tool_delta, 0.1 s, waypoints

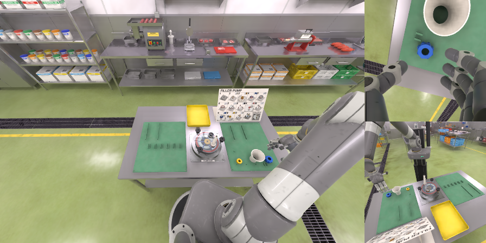R 641 770 322, 0 100 -1, -28 1 96, 65, tips 0 -45 175, 30 43 178, 0 43 178, -30 43 178. Base. Camera 910, 0 80 60, 100 0 0

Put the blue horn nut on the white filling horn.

R495499547499499498499t500500500i500500500m500500500r500500500 B500500500
